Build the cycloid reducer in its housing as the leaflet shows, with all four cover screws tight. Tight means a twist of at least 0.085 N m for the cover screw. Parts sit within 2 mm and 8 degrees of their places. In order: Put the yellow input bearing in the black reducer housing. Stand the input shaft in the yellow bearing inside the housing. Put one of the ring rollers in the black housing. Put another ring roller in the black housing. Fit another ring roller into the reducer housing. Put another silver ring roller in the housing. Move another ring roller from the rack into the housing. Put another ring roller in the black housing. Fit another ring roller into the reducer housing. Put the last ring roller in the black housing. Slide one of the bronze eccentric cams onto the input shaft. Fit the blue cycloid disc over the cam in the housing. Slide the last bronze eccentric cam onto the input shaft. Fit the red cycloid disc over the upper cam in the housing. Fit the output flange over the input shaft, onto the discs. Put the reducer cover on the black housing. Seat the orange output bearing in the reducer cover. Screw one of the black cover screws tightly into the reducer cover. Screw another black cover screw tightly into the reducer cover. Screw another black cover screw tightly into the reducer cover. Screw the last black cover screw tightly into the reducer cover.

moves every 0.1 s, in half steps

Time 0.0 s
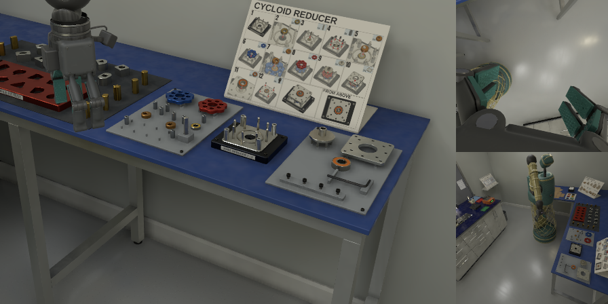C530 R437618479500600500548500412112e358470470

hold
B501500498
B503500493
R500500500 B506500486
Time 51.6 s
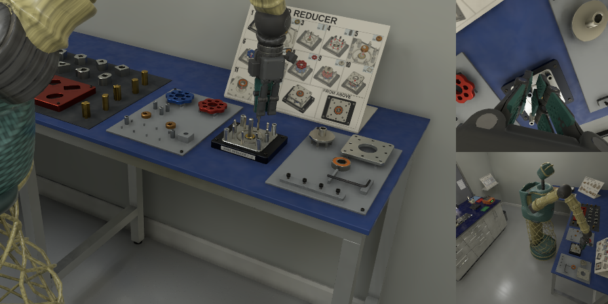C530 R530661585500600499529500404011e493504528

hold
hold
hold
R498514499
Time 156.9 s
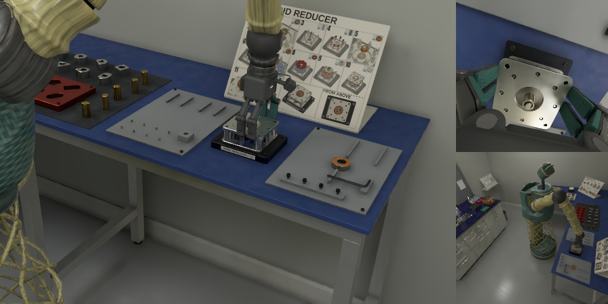C530 R525668571499600501452500412112e506507513

R527484483e507492476
R514484491e502492481
R508482498500500500500e497490486
R502486501
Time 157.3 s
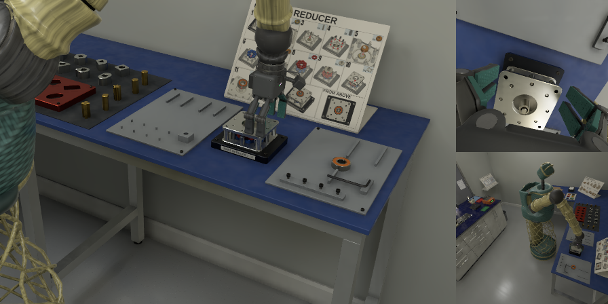C530 R530665568499600501452500412112e507505508

R500494500
hold
hold
R500476500
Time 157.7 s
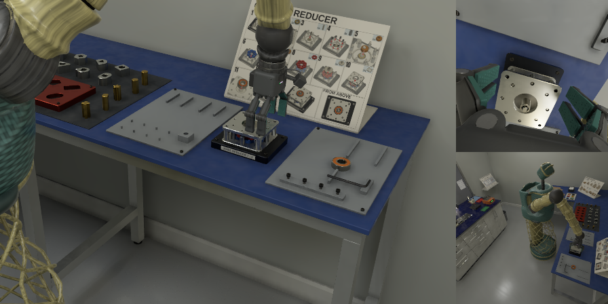C530 R530664568499600501452500412112e507505508

R504454499500498500460
R519456492500484500460
R535476484500466500460e528506442
R558500474500452500469e550530433
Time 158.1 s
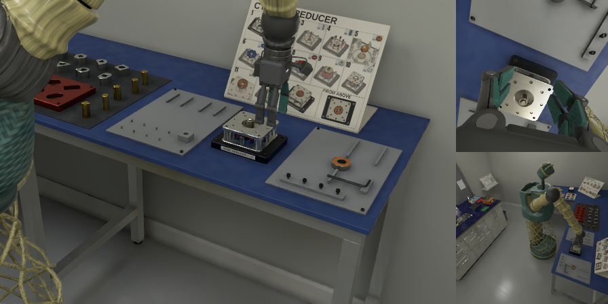C530 R534656566500600501464501407068e508502499

R574518466500444500500e561548428
R584526462500438500500e565560425
R587528461500436498500e561566426
R589530461500438498500e556568432
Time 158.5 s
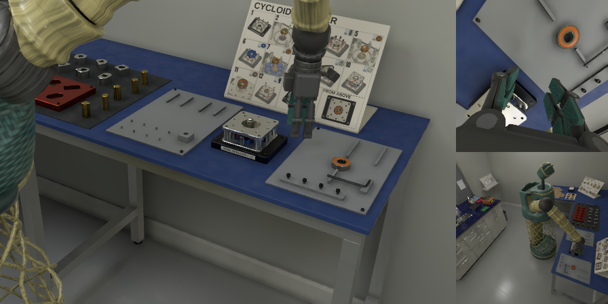C530 R552661559499600500509501400059e522515482

R589532461500440498500e549570437
R586532462500438498500e542568443
R578532465500440498500e538568452
R556532477500452498500
